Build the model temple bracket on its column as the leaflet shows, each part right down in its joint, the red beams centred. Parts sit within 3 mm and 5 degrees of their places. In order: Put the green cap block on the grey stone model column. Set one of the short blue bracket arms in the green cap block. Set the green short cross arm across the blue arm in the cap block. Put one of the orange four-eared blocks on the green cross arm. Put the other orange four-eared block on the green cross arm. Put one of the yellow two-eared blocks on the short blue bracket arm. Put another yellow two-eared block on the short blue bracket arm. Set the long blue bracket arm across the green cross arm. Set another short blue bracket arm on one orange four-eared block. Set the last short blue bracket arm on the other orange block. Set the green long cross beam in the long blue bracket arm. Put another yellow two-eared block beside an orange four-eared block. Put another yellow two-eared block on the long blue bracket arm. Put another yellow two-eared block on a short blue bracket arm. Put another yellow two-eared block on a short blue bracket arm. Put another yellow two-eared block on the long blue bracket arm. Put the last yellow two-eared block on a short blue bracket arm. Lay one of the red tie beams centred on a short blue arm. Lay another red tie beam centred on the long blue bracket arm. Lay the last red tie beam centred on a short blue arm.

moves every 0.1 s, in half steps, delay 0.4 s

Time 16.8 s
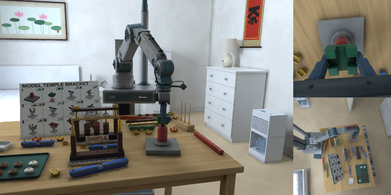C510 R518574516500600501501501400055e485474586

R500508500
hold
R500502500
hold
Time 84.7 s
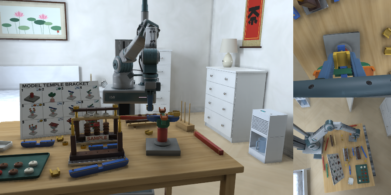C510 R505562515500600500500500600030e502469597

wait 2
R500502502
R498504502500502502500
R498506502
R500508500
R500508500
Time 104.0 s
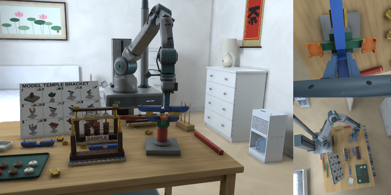C510 R524562515500600500500500600017e518451586

hold
R500502500500500500515
hold
hold
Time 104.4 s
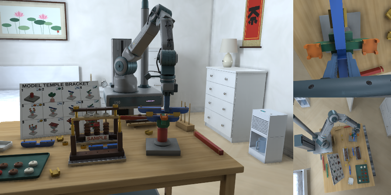C510 R524563515500600500500500600017e518452586

hold
hold
hold
R500486500
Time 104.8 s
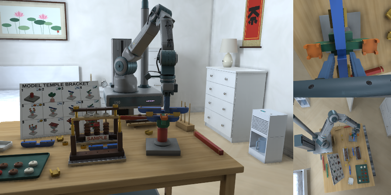C510 R524563515500600500499500600032e518452586

R500474500
R498460500
R494452499
R480446498500498500500
R458448496
R430462494500496500500
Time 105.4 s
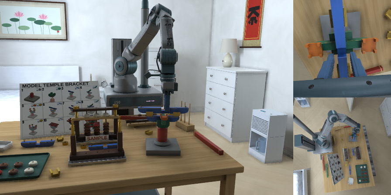C510 R524561515500600500500500600032e517451587

R410476492500494500500
R396490491500492500500
R390498490500490500500
R388502492500490500500
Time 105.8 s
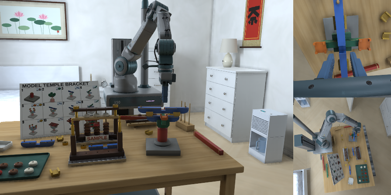C510 R520551515500600500499500600032e513446590

R388502492500490500500
R388502492500490502500
R388504490500490502500
R393512489500490500500
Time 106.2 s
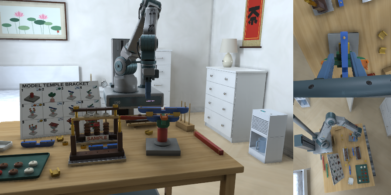C510 R500548513500600499493501600032e504442588

R395524489500490500500
R407546490500492500500
R420568493500492500500e475532444
R440588497500494500500
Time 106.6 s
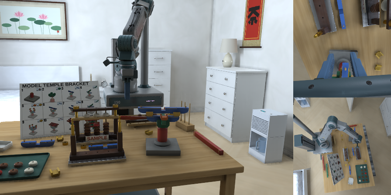C510 R477548512500600499486501599032e494441583

R460600497500496500500
R480604498
R490600497
R498590500
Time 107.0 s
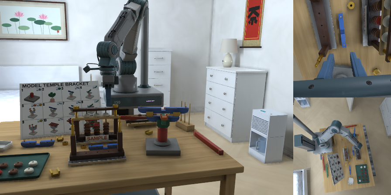C510 R458557510501600500480501598032e487445574

R498580500
R500568500
R500558500
R502544500
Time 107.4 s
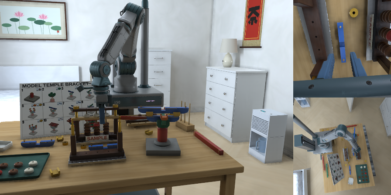C510 R452578510501600500478500598032e483455561

R500534500
R502518500
hold
hold
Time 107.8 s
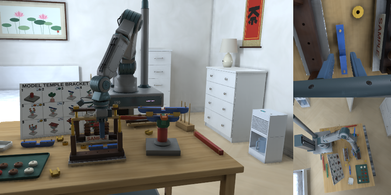C510 R452592509501600500478500598032e481463554

hold
R496508500500498502500
R496516500
R498524500
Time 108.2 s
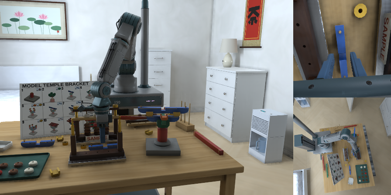C510 R452597510501600500478500598032e480466552

R498526500
R500526500
R500522500
R500518500
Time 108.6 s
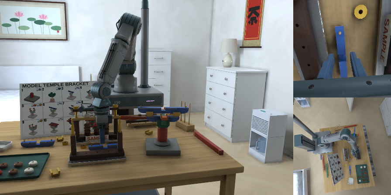C510 R452598510500600500477500597032e480467551

R500514500
hold
R500502500
hold
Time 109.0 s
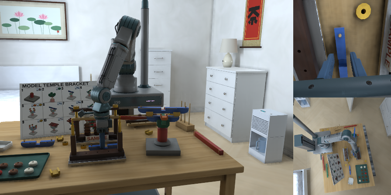C510 R452604509500600500477500597032e479471549

R500500500500500500493
hold
R500500500500500500493
hold
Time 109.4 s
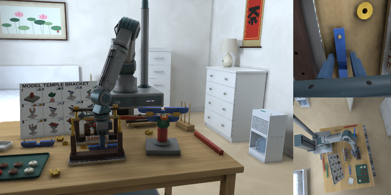C510 R452605509500600500477500597032e478472548

R500500500500500500493
hold
R500500500500500500493
R500500500500500500504
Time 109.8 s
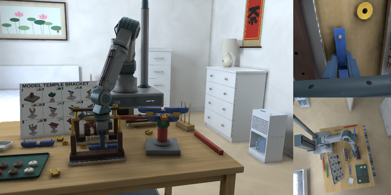C510 R452605509500600500477500597018e478472548

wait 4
R500488500
R500474500
R500458500
R500450502
R500438500
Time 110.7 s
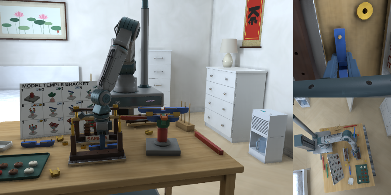C510 R452605509500600500477500597017e478472548

R500428500
R498414500
R500406502
R500400500
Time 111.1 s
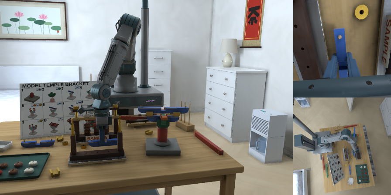C510 R452597510500600499477501597017e480465553

R502396500
R506394501500504500500e517454556
R512394503500506500500
R527400508500506500500
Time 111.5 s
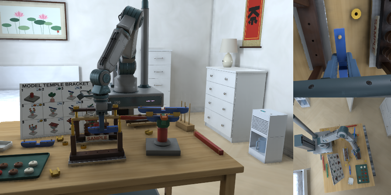C510 R451581510500600499477501597017e482457560

R545410514502508500500
R570434524502510500500
R588460530500510500500
R600484533500510500500
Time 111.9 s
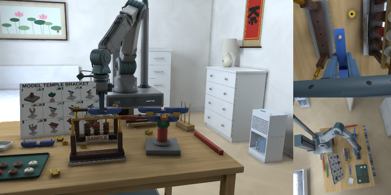C510 R453560510500600499479501598017e485447571

R600496533500510500500
R602502533502510498500
R604502533500510498500
R603500535500508498500
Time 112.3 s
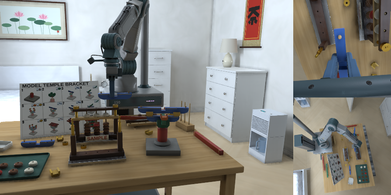C510 R466546514500600499485501599017e490439584

R603502535500508500500
R598506533500508500500
R590512528500506500500
R574522524500506498500
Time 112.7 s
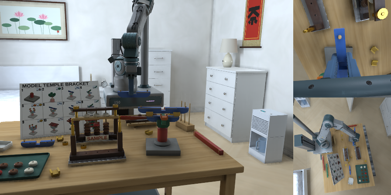C510 R486545520500600499493501600017e496437593

R561532519e538516503
R541540514
R527542508500500500500
R514536505
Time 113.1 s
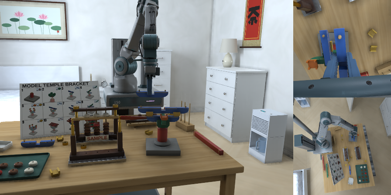C510 R506546527500600499498501600017e502437599

R504528502
R502514500
R500506500
hold
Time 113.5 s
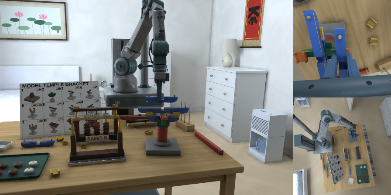C510 R516554530500600499500501600017e509440599

hold
R498502500
R498504500
R498506500
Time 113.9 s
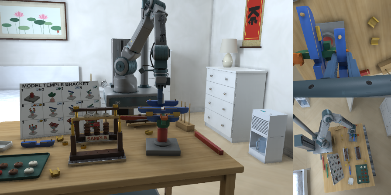C510 R517558530500600499500501600017e511441597

R500506500
R500506500
R500506500
R498506502
R498508502
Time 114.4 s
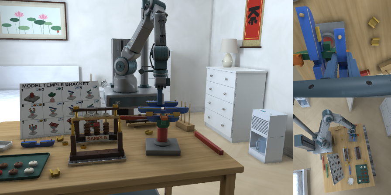C510 R517559530500600499500501600017e511442597

R500508500
R500508500
R500506500
R500506500
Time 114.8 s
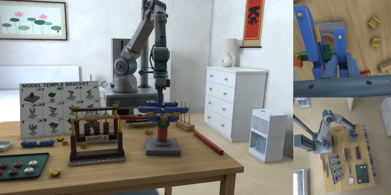C510 R517560530500600499500501600017e511442596

hold
hold
hold
R500500500500500500514
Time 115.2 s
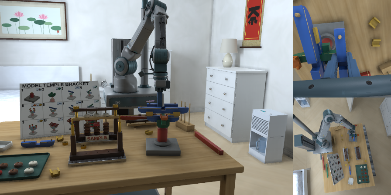C510 R516562530500600499500501600017e512443595

hold
hold
hold
hold
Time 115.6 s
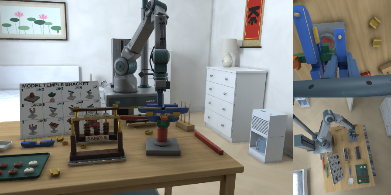C510 R517562530500600499500501600017e512443595

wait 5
R500488500
R500474500
R498460500
R496452500
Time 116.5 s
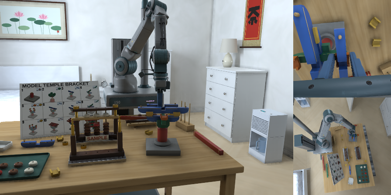C510 R517562530500600499500501600031e512443595

R480446498
R458448496500498500500
R428462494
R408478492
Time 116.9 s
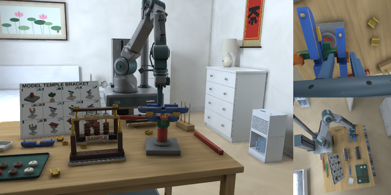C510 R516557530500600499500501600031e510441597

R397492489502498502500
R393498489500496502500
R390504490500496500500
R388504492
